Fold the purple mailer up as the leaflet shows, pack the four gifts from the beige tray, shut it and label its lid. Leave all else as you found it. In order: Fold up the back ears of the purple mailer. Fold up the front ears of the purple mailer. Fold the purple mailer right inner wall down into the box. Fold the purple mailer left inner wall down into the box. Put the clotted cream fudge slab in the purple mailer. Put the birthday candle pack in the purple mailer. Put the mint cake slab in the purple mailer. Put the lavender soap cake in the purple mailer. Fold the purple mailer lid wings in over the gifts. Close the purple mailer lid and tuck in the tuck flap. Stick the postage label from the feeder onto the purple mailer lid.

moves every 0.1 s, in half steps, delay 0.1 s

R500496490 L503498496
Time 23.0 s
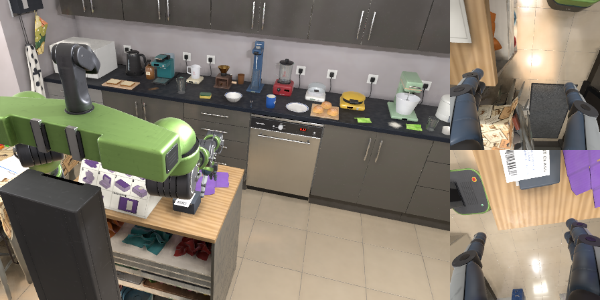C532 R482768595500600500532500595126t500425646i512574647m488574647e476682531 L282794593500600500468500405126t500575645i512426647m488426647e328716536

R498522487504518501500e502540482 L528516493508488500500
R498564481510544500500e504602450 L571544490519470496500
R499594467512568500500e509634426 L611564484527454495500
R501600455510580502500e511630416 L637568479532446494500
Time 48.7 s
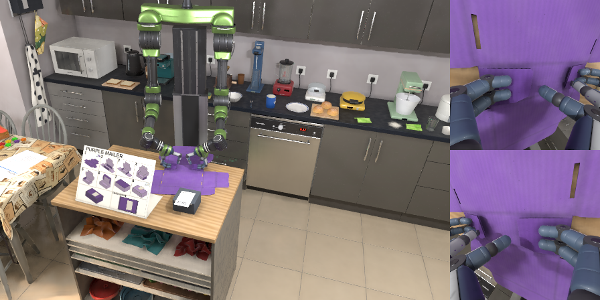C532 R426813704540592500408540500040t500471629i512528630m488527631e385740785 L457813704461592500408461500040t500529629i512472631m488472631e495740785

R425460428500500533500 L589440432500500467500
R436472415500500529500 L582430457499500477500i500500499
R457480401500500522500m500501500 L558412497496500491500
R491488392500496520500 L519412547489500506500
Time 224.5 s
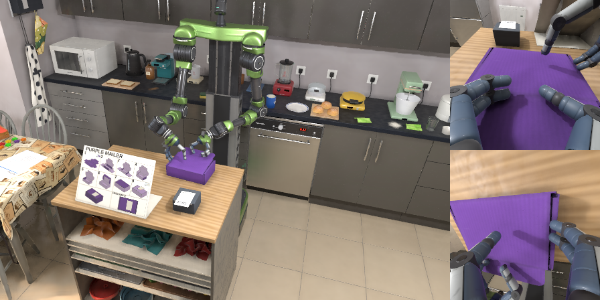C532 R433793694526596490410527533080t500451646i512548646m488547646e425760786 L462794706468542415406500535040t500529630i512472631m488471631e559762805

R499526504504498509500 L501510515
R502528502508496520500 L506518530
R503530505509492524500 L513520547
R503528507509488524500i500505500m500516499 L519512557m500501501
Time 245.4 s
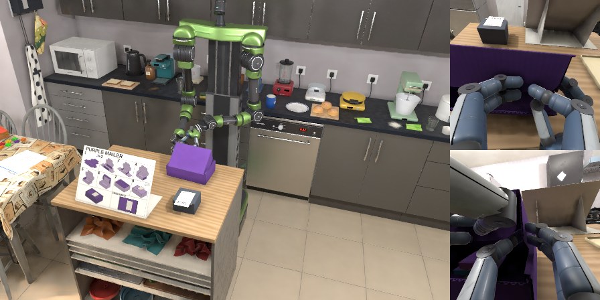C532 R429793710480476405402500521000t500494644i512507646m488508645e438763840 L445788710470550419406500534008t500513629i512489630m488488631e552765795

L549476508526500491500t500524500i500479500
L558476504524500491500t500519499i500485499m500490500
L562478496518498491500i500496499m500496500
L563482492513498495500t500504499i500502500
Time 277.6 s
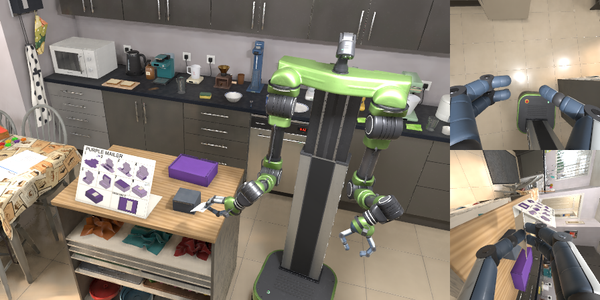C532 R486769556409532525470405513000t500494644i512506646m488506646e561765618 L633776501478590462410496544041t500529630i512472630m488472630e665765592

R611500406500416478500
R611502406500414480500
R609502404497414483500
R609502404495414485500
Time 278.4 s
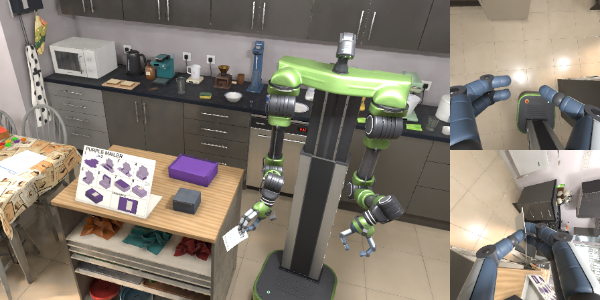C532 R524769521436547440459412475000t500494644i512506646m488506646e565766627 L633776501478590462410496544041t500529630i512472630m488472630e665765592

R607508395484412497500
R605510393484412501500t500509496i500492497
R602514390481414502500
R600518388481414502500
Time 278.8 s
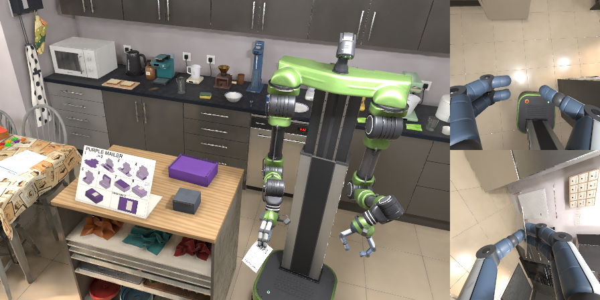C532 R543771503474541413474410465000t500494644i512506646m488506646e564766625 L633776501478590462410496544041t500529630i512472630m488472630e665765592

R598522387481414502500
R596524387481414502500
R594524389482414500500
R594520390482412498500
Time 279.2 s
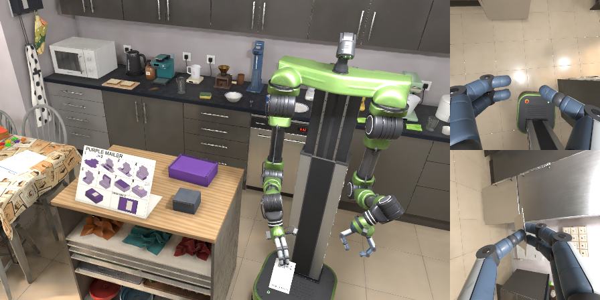C532 R562774483519531407493406467000t500493644i512506646m488506646e563765614 L633776501478590462410496544041t500529630i512472630m488472630e665765592

R582512407484422499500
R563504429486438497500
R541500457492460498500
R520498480
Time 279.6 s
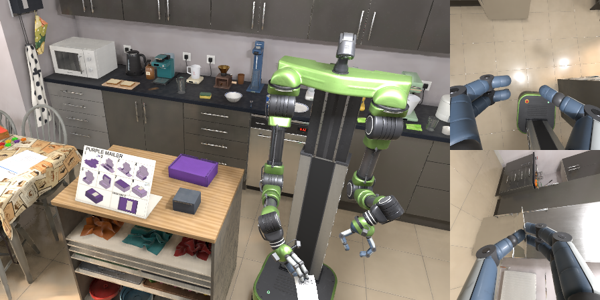C532 R576777469557523421505403475000t500493644i512506646m488506646e559760595 L633776501478590462410496544041t500529630i512472630m488472630e665765592

R507498493498492500500
hold
hold
hold
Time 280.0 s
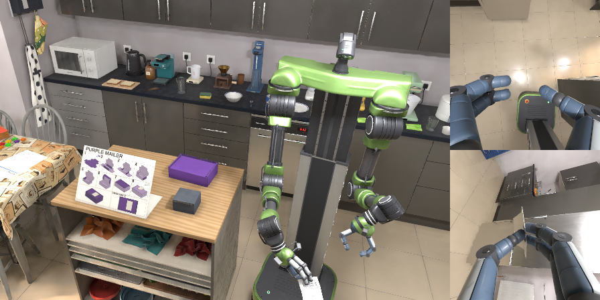C532 R578776467562522424506403477000t500493644i512506646m488506646e559758590 L633776502478590462410496544041t500529630i512472630m488472630e665765592

hold
hold
R498498502
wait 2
R500500502
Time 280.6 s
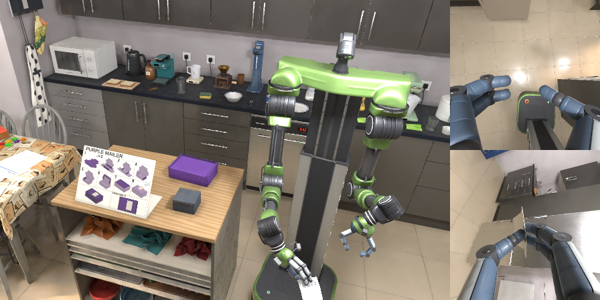C532 R578777467561522424506403477000t500493644i512506646m488506646e558758590 L633776501478590462410496544041t500529630i512472630m488472630e665765592

hold
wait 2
B499500499
B495497494
B488491483
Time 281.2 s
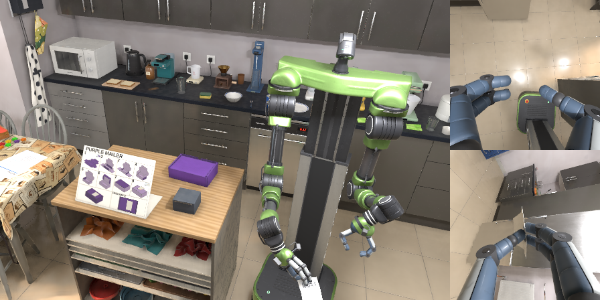C532 R578777467561522424506403477000t500493644i512506646m488506646e558758590 L633776501478590462410496544041t500529630i512472630m488472630e665765592

B479484471
B471478459
B463473449
B456469440
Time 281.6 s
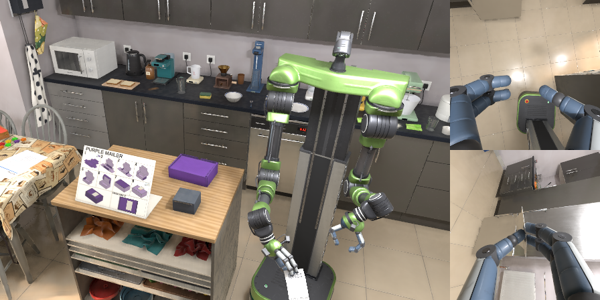C532 R563777481555522419504403476000t500493644i512506646m488506646e554758606 L621777511474590465414496551041t500529630i512472630m488472630e661765600

L501498504 B451466434
B448465429
B446464426
B445464425
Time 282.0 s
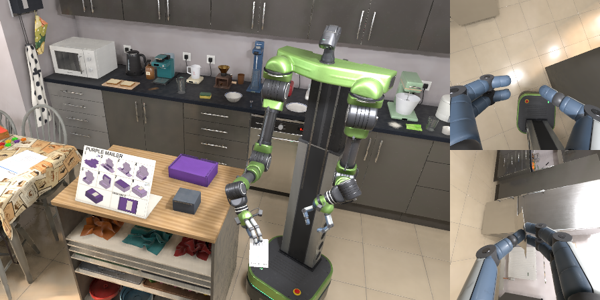C532 R533777522538522410499403476000t500493644i512506646m488506646e549758645 L595776540468590470426496567041t500529630i512472630m488472630e652765618

B446464427
B449465431
B454468436
B459472443
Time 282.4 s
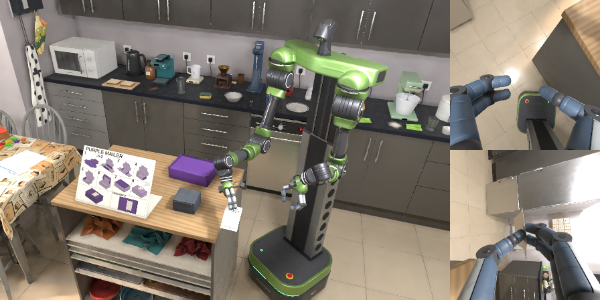C532 R510777573517522404494403477000t500493644i512506646m488506646e553758689 L575776576462590478443496582041t500529630i512472630m488472630e647765639

B466476453
B474481464
B483487475
B491493487
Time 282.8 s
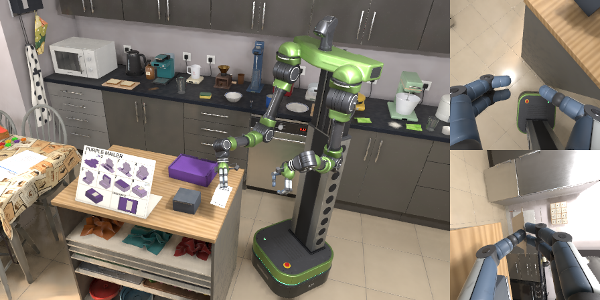C532 R501776609503522402490403478000t500493644i512506646m488506646e560758717 L566776603459590483455496589041t500529630i512472630m488472630e647765654

B498496497
B501491502
B501481503
B500471503
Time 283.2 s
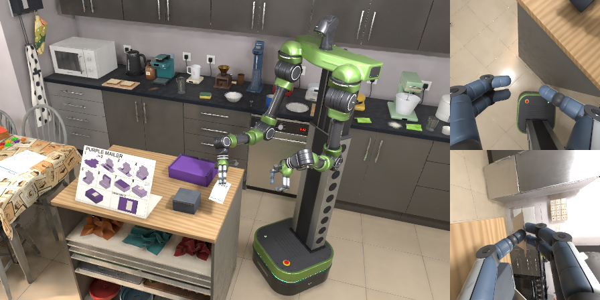C532 R500777614501522403490403478000t500493644i512506646m488506646e561758723 L564776607459590485457496590041t500529630i512472630m488472630e646765658

B500462504
Rt500508497i500491496m500490495 B501454505
B501448506
B501442507
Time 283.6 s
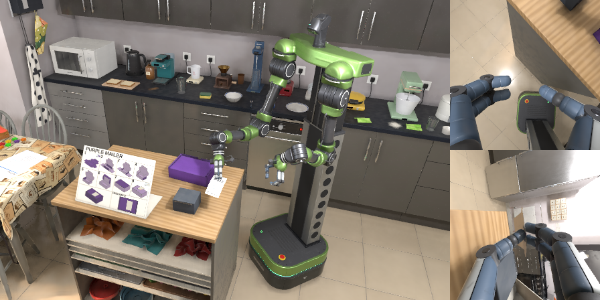C532 R494776628502522402490403478000t500493644i512506646m488506646e554758736 L558776621459590484456496590041t500529630i512472630m488472630e640765672

B502438507
B502435507
B501434507
B501433508
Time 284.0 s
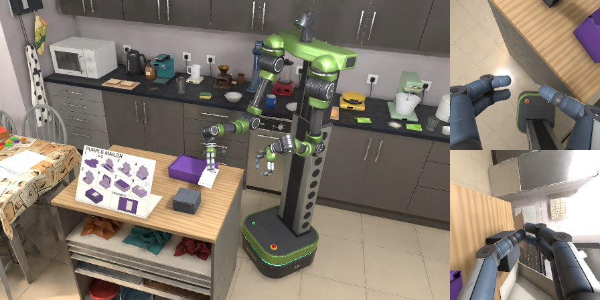C532 R483777648504522403491403478000t500493644i512506646m488505646e541758758 L548776642459590484454496589041t500529630i512472630m488472630e628765696

B502433508
B501436507
B501440506
B501445506
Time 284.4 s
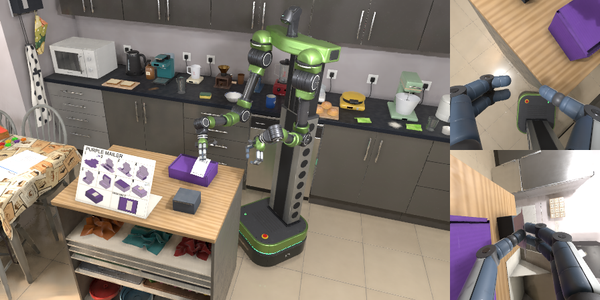C532 R471777671506522403491403478000t500493644i512506646m488505646e526758782 L536776667460590482452496588041t500529630i512472630m488472630e615765722

B501452506
B501460505
B501467503
B500476502
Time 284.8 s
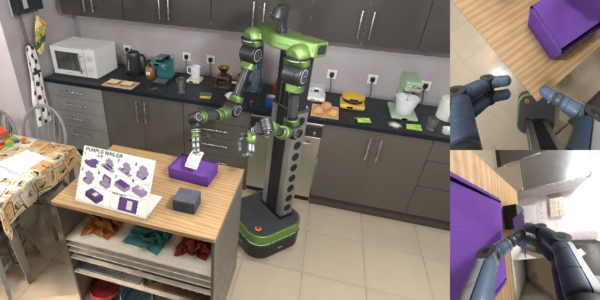C532 R461777688508522403491403478000t500493644i512506646m488505646e515758799 L526776685460590481451496587041t500529630i512472630m488472630e604765741

B500486502
hold
hold
hold
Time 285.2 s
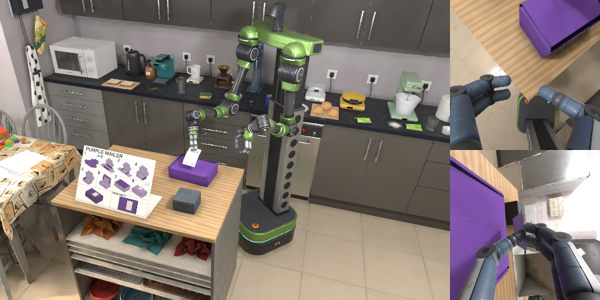C532 R458777693508522403492403478000t500493644i512506646m488505646e511758805 L523776691460590481450496587041t500529630i512472630m488472630e601765747

R502498500
hold
hold
hold
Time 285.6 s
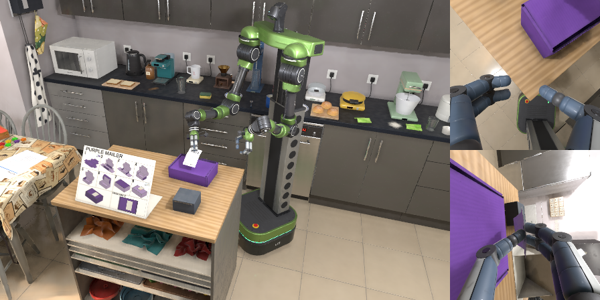C532 R458777692508522403492403477000t500493644i512506646m488505646e512758805 L524776690460590482450496587041t500529630i512472630m488472630e601765747

hold
hold
R504516509 L458508483508484491500
R505532515500498500500 L412518470516466483500
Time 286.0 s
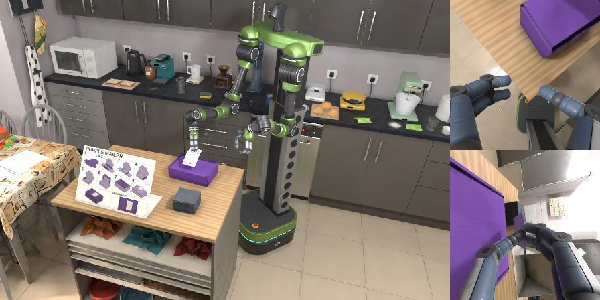C532 R458777692508522403492403477000t500493644i512506646m488505646e511758805 L523776690460590482450496587041t500529630i512472630m488472630e601765747

R505532517 L376524458523454478500
L364526456523448476500
L362524456525446477500
R502500502 L364524456525446477500
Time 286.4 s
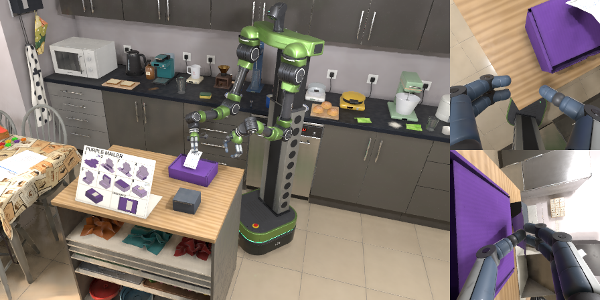C532 R459781694509522403492403477000t500493644i512506646m488505646e512758806 L510780685473595484435494576041t500529630i512472630m488472630e589766733

L366524454525448477500
L370524455523450476500
L391518464518458481500
L420512473513468486500
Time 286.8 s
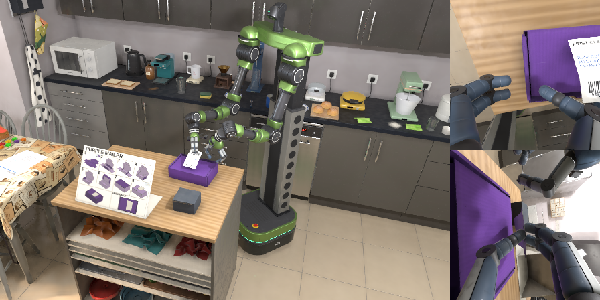C532 R459781694509522403492403477000t500493644i512506646m488505646e513759807 L485785676493600494413497548041t500529630i512472630m488472630e569760719

L454506485507480493500
L481502494
hold
hold
